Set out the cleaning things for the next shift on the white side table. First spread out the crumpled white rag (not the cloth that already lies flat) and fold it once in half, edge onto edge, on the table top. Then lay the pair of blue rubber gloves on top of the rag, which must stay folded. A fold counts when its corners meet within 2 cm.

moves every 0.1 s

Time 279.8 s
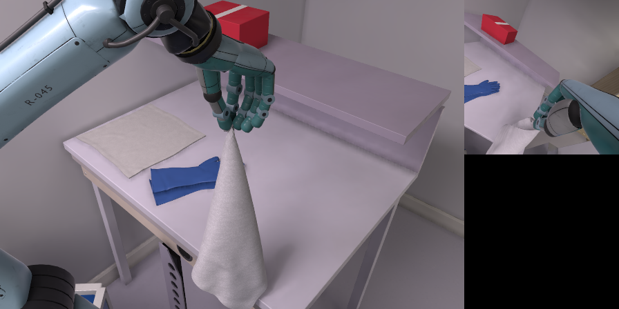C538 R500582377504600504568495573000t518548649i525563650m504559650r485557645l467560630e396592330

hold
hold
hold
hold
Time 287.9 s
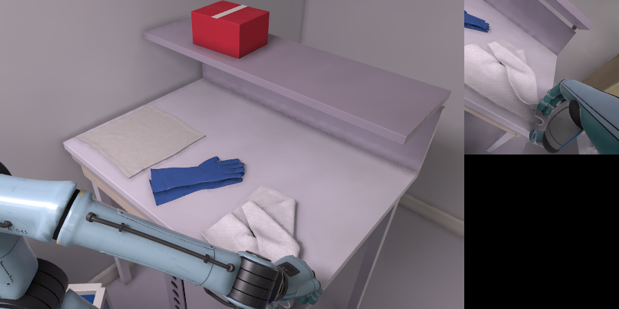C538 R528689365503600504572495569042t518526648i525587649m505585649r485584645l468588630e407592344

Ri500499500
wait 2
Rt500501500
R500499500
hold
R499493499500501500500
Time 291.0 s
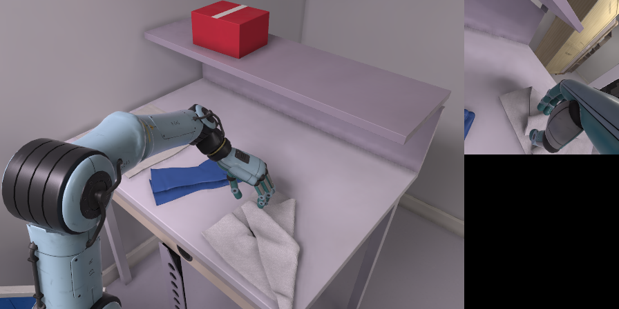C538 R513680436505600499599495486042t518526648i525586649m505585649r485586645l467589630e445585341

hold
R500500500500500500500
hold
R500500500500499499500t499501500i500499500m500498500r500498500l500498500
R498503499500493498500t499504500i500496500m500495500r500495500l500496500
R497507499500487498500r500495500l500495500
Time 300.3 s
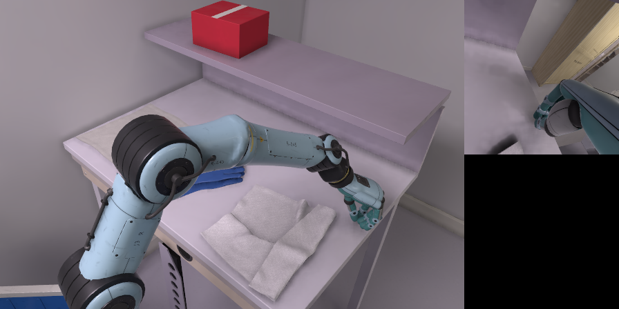C538 R585690426505600500600495499000t517550648i526562649m505561649r485562644l467564630e472591362

R477471510500487500500
R467468515500482500500
R459474518500478500500
R454484521500476500500
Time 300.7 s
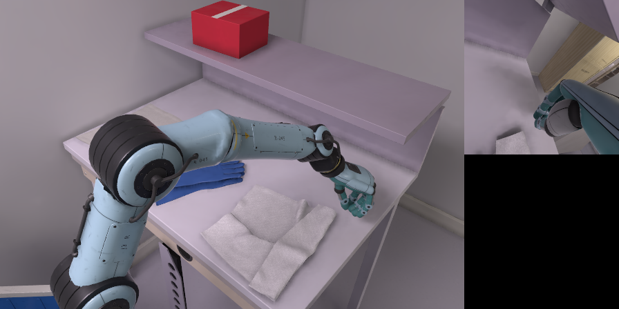C538 R576681430506600501599494515000t517550648i526562649m505561649r485562644l467564630e464587357

R452493521500475500500
R451499522500474501500
R451501522500474501500
R451502522500474501500
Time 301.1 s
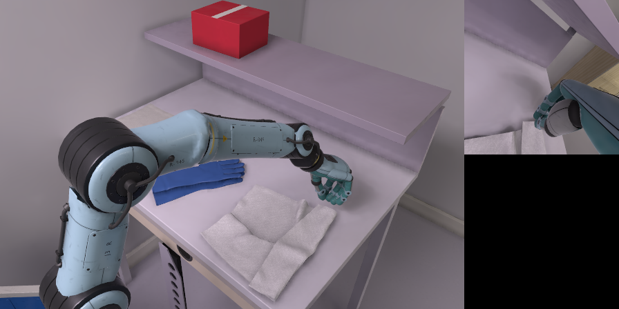C538 R561679437505600501591495541000t517550648i526562649m505561649r485562644l467564630e457585352

R451502522501474501500
R451502522501474501500
R451502523501474501500
R451502523501474501500
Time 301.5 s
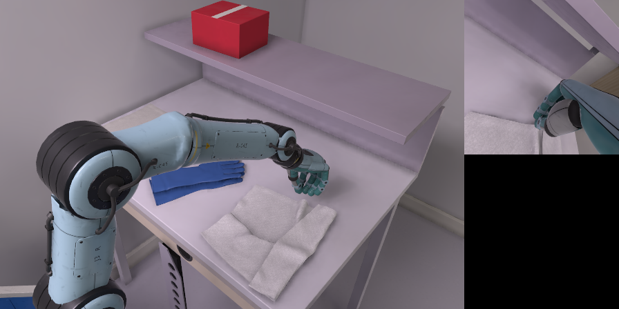C538 R546680444505600503576495565000t517550648i526562649m505561649r485562644l467564630e452584348

R451503523501474501500
R449504524501475501500
R449511524501478501500
R450522523500483501500
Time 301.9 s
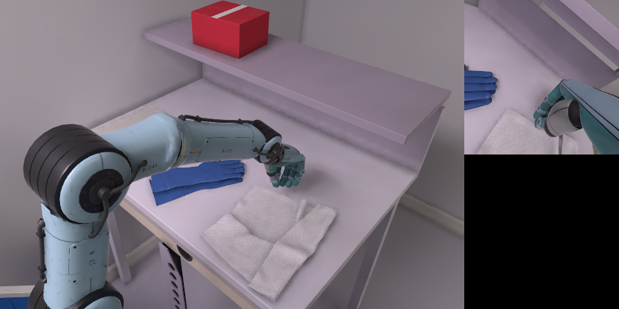C538 R531681452504600504556495583000t517550648i526562649m505561649r485562644l467564630e449584346

R459531519500488501500e503499507
R472532512
R485526506
R493516503
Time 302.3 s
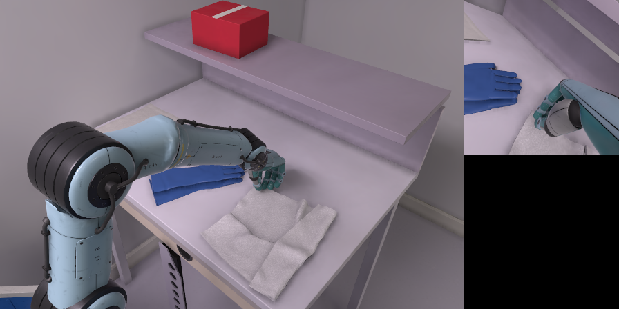C538 R520690457503600504547495588000t517550648i526562649m505561649r485562644l467564630e450584349

hold
R499503501
Rt502509498i499494499m500498499r500496500l500496500
Rt502515496i499491498m500497498
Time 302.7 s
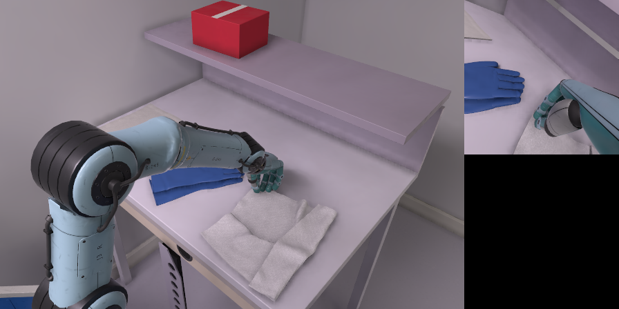C538 R520692457503600504547495588000t517551648i526562650m505561649r485561644l467563630e451585349

Rt502517495i499490497
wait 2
Rt503515495
R500501500
hold
R502501504
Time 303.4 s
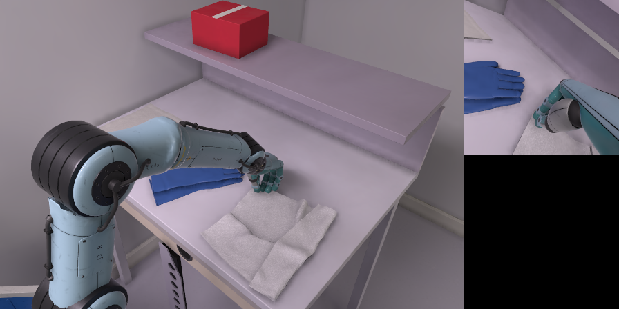C538 R520692457503600504547495588000t516553648i526561650m504561649r485558644l467560630e451585349

R506501513501501500500
R509501521502502499500
R511500526
R512500528502502499500
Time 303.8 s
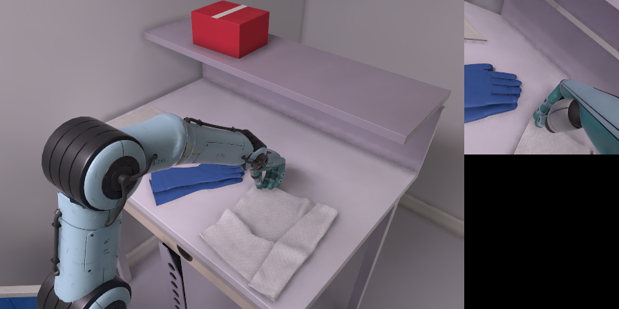C538 R522692462503600505548494587000t516553648i526561650m504561649r485558644l467560630e453585353

R512500529502502499500
R512499529502502499500
R512499530502502499500
R512499528502502499500
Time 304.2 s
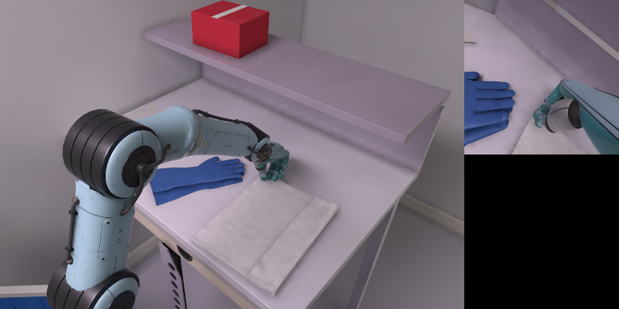C538 R526692471504600507550492586000t516553648i526561650m504561649r485558644l467560630e458586360

R512499527502502499500m501496498
R509500521
R506500514502501499500
hold
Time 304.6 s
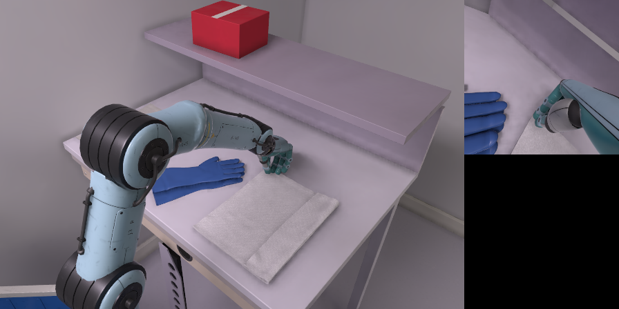C538 R529692479505600508551490585000t516553648i526561650m505561649r485558644l467560630e461587366

R501499502
hold
R500499500500500500500
R500500500
hold
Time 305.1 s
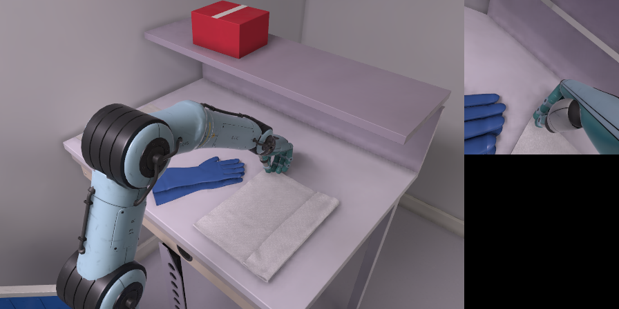C538 R530692479505599509551489585000t517553648i526562650m505561649r485558644l467560630e461587366

R499494497500502500500t502512496i498492497m500498499r500501501l500501500
R497483492500507500500t502500498i499500499m500504499r499508501l500506500
R498476486500513500500t501488499i500510499m500508499r500513501l499517501
R501476480500519500500t501483500i500512499m500509500r500517501l500513500
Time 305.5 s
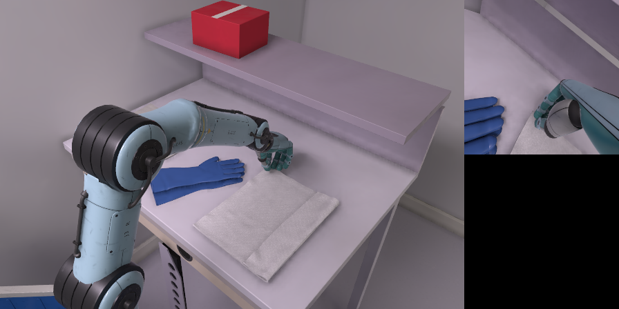C538 R529687477506599509558489581002t517547647i526566649m505567648r485568645l466571631e459586363

R506483477500522500500t501486501i500514501m500510501r501509499l501507499
R509489477499524500500i499506500r500505499l501504499
R510494478499525500500
R510495478499526499500l500503500
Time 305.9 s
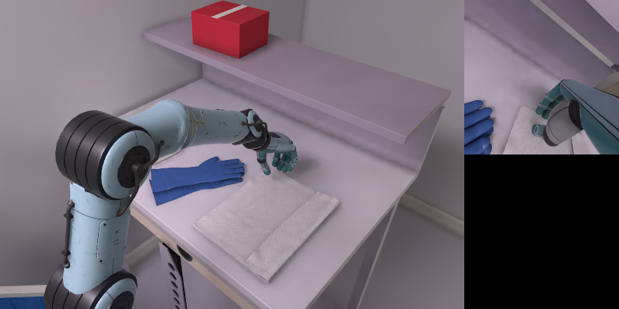C538 R531684469507600507577490563020t518537648i525575649m505575649r485576645l467577630e455586358

R511497478500526499500
R511496478500526499500
R511497478500526499500
R511497478499526499500
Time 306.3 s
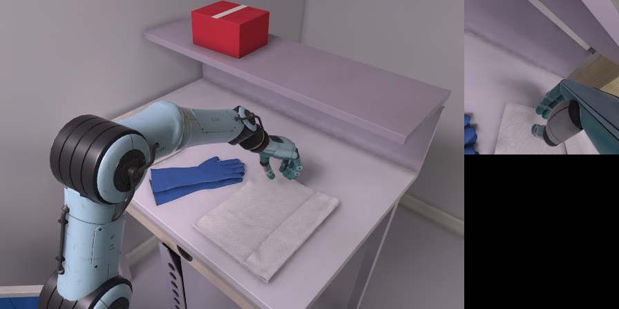C538 R535683462509599505591490539021t518536648i525575649m505575649r485576645l467578630e454586357

R512497478499526499500
R514499478499526499500
R515500478499526499500
R516501479499525499500
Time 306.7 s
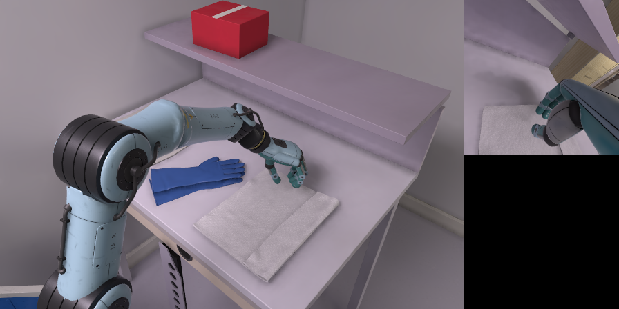C538 R539682455511599502599489512021t518536648i525575649m505575649r485576645l467578630e454587358

R518502480499525499500
R519504482499525499500
R522505483499526499500
R524506483499526499500
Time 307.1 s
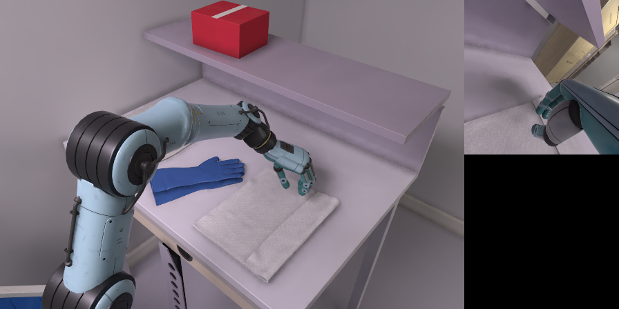C538 R545683449512599499598488485021t518536648i525575649m505575649r485576645l467578630e457588362

R525510483498525498500
R526515483498524498500
R522520486498520498500
R514524490499514499500
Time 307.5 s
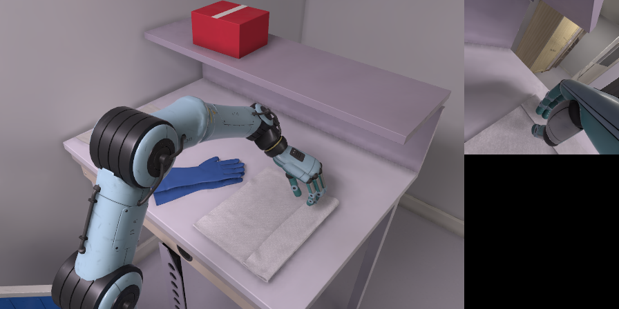C538 R553687444513599495591486462021t518536648i525575649m505575649r485576645l467578630e462591370

R507522495
hold
hold
hold
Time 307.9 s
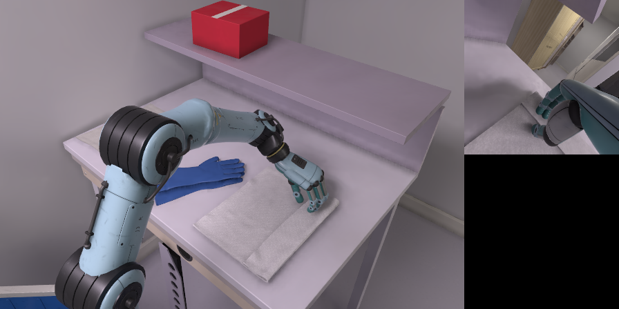C538 R554692443513599494590485458021t518536648i525575649m505575649r485576645l467578630e465592373

hold
R501502500t500498500i500501500m500501500r500501500l500502500
R502502499500500501500t500494500i500505500m500505500r500505500l500505500
R503502499501500502500t500489499i500508500m500508500r500508500l500508500
R504501498t500485499i500510500m500511500r500510500l500510500
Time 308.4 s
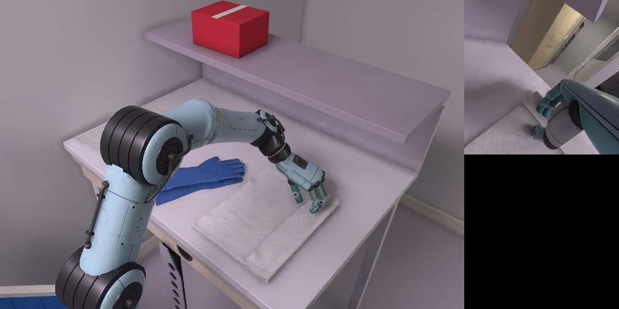C538 R555692443512599495590487458032t518531647i525581649m505581649r485582645l467585630e465592373

R504501498501500502500t500481499i500511500m500511500r500511500l500511500
R504501497t501480500i500511500m500511500r500511500l500510500
R504501498500500502500t501479499i500511500m500511500r500511500l501508500
R504501498t501480499i500511500m500511500r500511500l501507500
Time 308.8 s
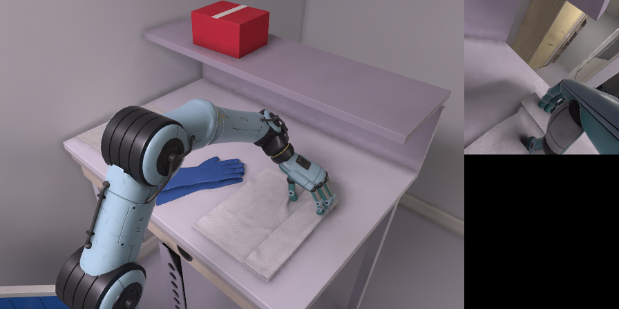C538 R556692443510599495590489458068t518509646i525596649m505596649r485596645l468597630e466592373

R504502498500500501500t501481499i500511500m500511500r500511500l500510500
R504502498501500501500t501482499i500511500m500511500r500510500l500509499
R504502498t501485499i500510500m500511500r500510500l500508498
R504502498t500486498i500510500m500511500r500510500l500509496
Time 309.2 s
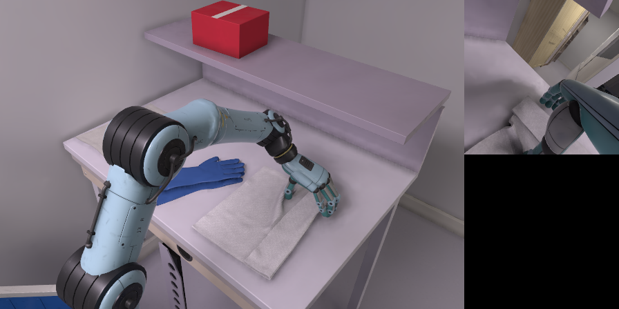C538 R557692442508600496590491458103t519489645i525610649m505610649r485610645l468607630e466592372

R504501498500500500500t500488498i500510500m500510500r500511500l500509497
R504501497t500490498i500507501m500510500r500511500l499512495
R504500497500500501500t500495499i500507500m500509500r500509500l499511495
R504500498t501501500i500505499
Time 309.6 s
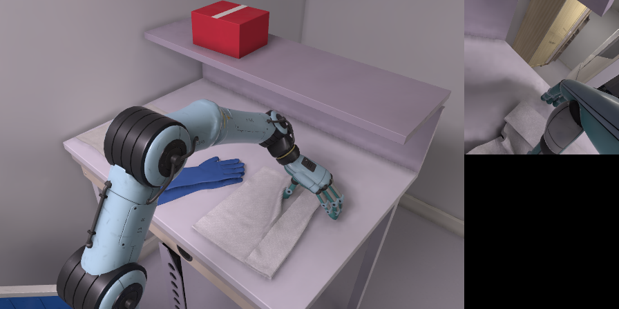C538 R558692441508600496590492458114t519477643i525621649m505623649r485623645l467620624e467592372

R504500498t500506502
R504500498t500508503
R504500498t500509503
R504500498500500500500t500509503
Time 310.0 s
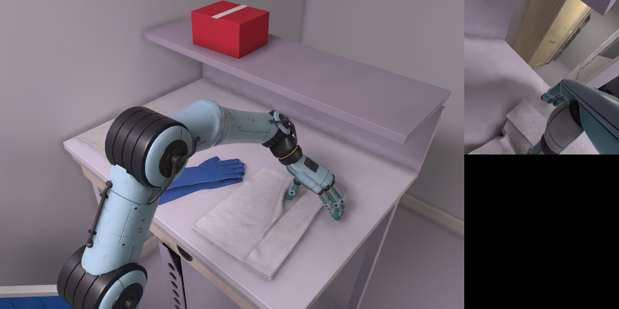C538 R560692441507600497590492458114t519485646i525621650m505624649r485624645l467621623e467592372

R504500498t500509502
R505501498500500500500t500508502
R505501498
R505501498500500500500t500504501
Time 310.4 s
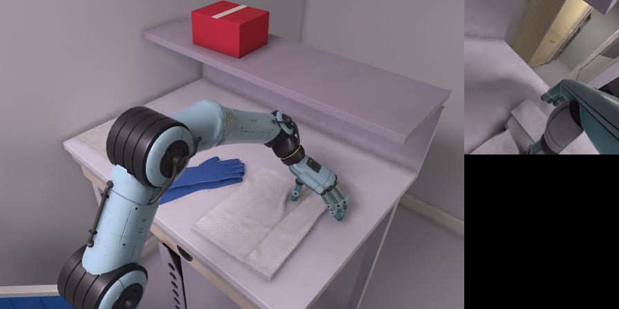C538 R561692440506600497590493458113t518491648i525621650m505624649r485624645l467621623e468592372

R504501498
R504501498t500503500
R504501498t500501500
R504501498500500500500
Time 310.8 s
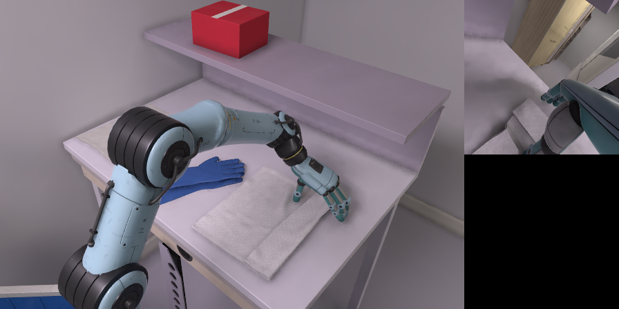C538 R562692440506600497590493458112t518492647i525621650m505624649r485624645l467621623e468592372

R504501498
R504501498t500501500
R504501498
R504501498
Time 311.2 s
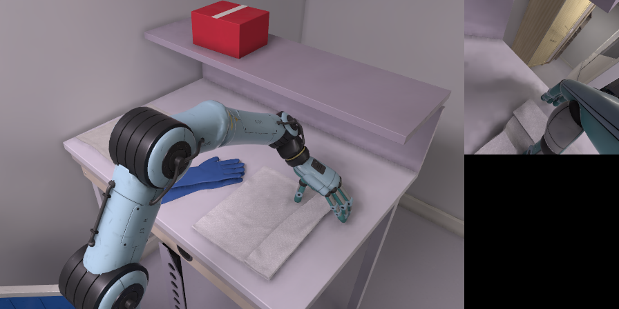C538 R563692439506600497590494458113t518491647i525621650m505624649r485624645l467621623e469592372

R504501498500500500500
R504501498
R505500498
R504500498
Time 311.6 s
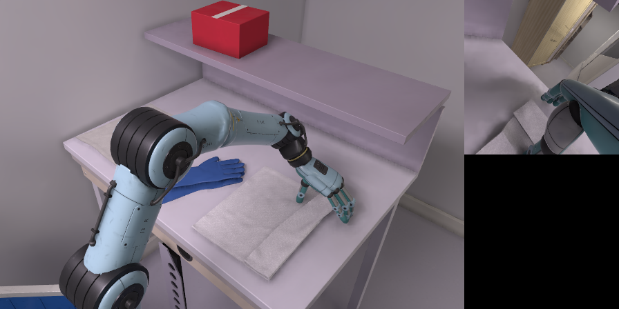C538 R565692439505600498590494458113t518491647i525621649m505624649r485624645l467621623e469593372

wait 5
Rt501501500
hold
hold
Rt500501500
hold
hold
hold
R498489498t499503502i500501500m500499500l500499500
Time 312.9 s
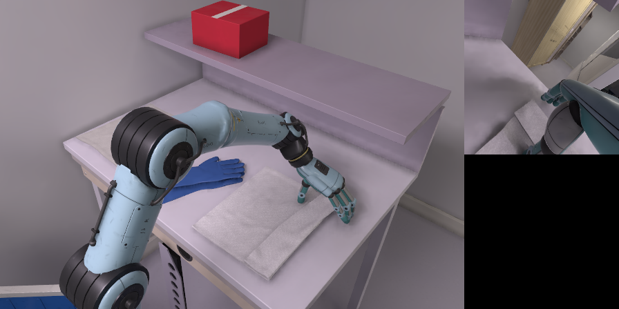C538 R565692438505600497590494458113t519492647i525621649m505624649r485624645l467621623e470593372

R494479495500501500500t499510502i500497500m500496500r500497500l500497502
R486476490500504500500t499513501i500494500m500493500r500493500l500495503
R477481486500506501500i500491500m500490500r500490500l499494503
R469488482500508501500t500507499i500491500m500490500r500490500l500492504
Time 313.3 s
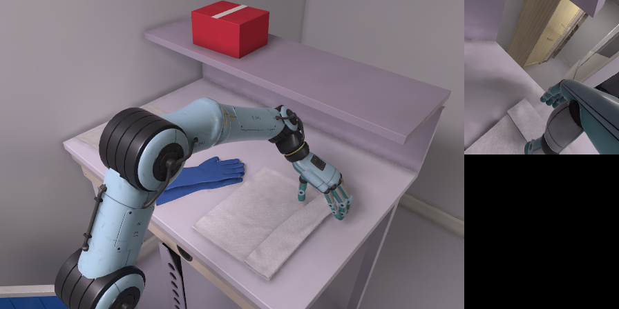C538 R560686435505600497589494454091t518505649i525613650m505615649r485615645l467613627e466591368

R466492481501509501500t500507500i500490500m500489500r500490500l500492503
R464495480500510501500t500509500i500490500m500489500r500490500l500491502
R463497480500511501500t500510500i500490500m500489500r500489500l500490501
R463498480500510501500t500509500i500490500m500490500r500489500l500490500
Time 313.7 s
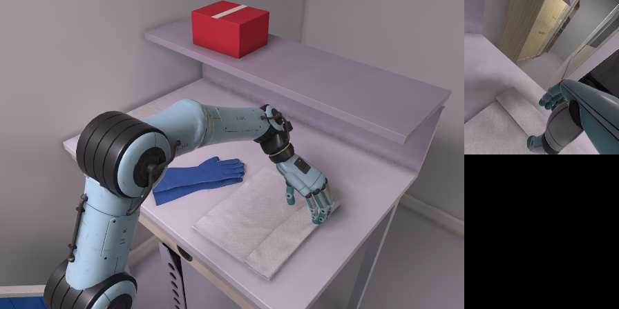C538 R549684429504600498583495445066t518516648i525600650m505601649r485602645l467600630e460589362

R465500479500509501500t500508500i500490500m500490500r500489500l500490500
R469504479500507502500t500508500i500490500m500489500r500490500l500490500
R475508480t500509500i500489500m500489500r500490500l500490500
R483507486t500503500i500494500m500494500r500494500l500495500
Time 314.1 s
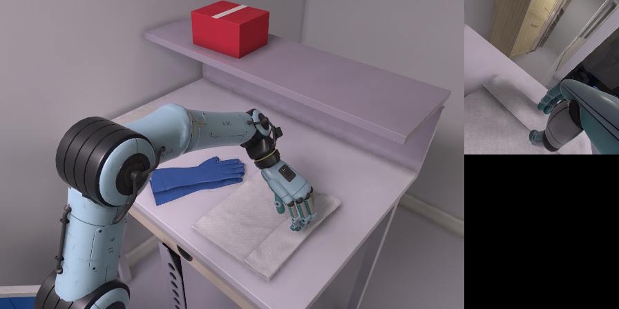C538 R539685423503600498579496439043t518526648i525586650m505587649r485588645l467587630e455587357

R491504492t500503500i500494500m500495500r500494500l500496500
Rt500501499i500497499m500499499r500495500
Rt501506499i500495499m500498500l500499500
Rt500502500i500499500m500498500
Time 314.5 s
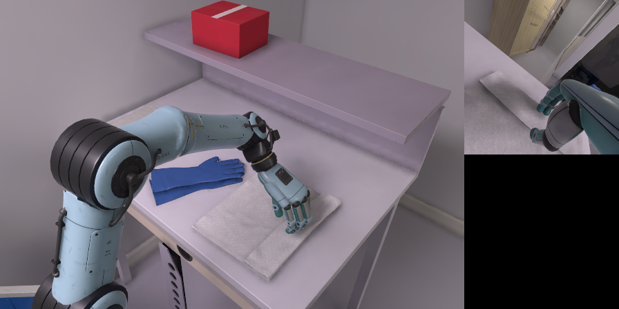C538 R538686422503600498579497439035t518530648i525581649m505584649r485583645l467585630e454587355

Rt500503500i500498500m500499500
R500501500t500499500i500501500m500499500
R500505500t500499500m500499500
R499511501
R499515501
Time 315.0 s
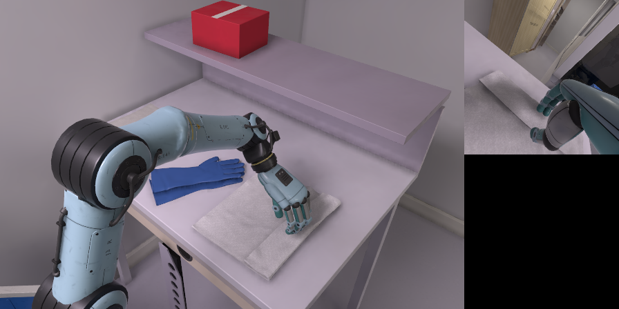C538 R538687422503600498579497439035t518529648i525582649m505582649r485583645l467585630e454587356

R498515501
R499511500
hold
hold
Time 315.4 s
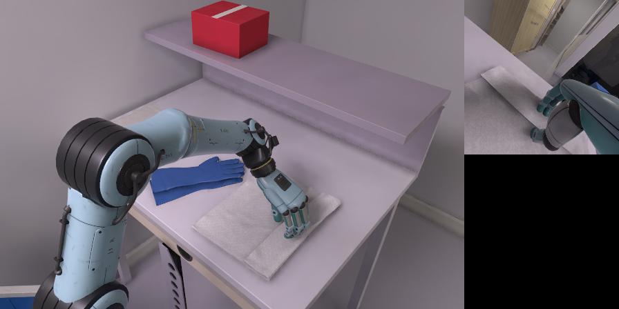C538 R538691422503600498579497439035t518529648i525582649m505582649r485583645l467585630e455588357

R500501500
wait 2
R501500499500500499500t500503500i500497500m500497500r500496500l500496500
R502500499t500505500i500496500m500496500r500494500l500495500
R503500498i500496500m500495500r500494500l500495500
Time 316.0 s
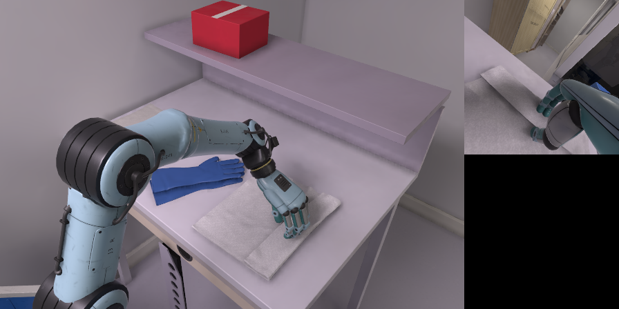C538 R538692422503600498579496439030t518532648i525579649m505580649r485579645l467582630e455588357

R503500498t500504500i500496500m500495500r500494500l500495500
R503500497t500504500i500496500m500495500r500494500l500495500
R503500497499500499500i500496500m500495500r500494500l500495500
R503500497t500504500i500496500m500495500r500494500l500495500
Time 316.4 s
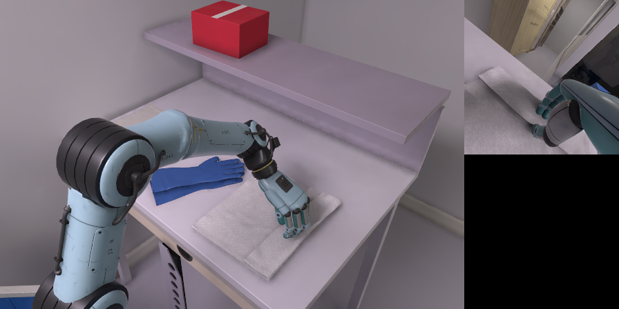C538 R539692421504600498579496439019t518537648i525574649m505574649r485571645l467576630e455588357

R503500498t500504500i500496500m500495500r500494500l500495500
R503500498499500499500t500504500i500496500m500495500r500494500l501495500
R503500498499500498500t500504500i500496500m500495500r500494499l501495500
R503500498498500498500t500504500i500496500m500495500r500494499l500495500
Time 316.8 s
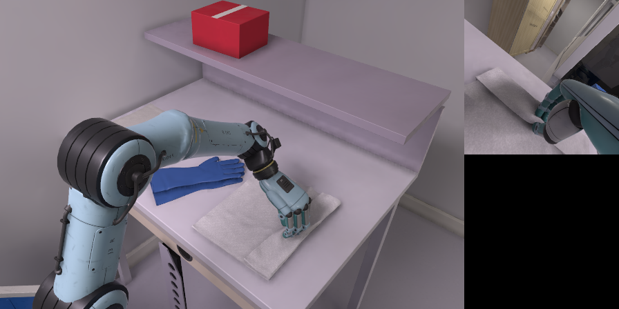C538 R540691420505600496579494439009t518541648i525569649m505568649r485564645l467569630e455588357

R502500498498500497500t499505500i500496500m500495500r500494500l500495500
R502500498498500497500t499505500i500496500m500495500l500495500
R502500498498500497500t500505500i500495500m500495500r500497500l500495500
Rt500506500i500495500m500494500l500495500
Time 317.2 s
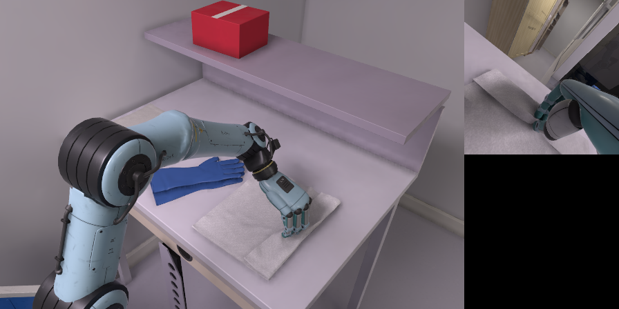C538 R541691419508600494578490439002t518544649i525565649m505562650r485558645l467563630e456588357

Rt500508499i500494500m500494499
Rt500504499i500493499
R501499499t500510497i500495498
R503490497501500501500t501516495i499493497m500495497
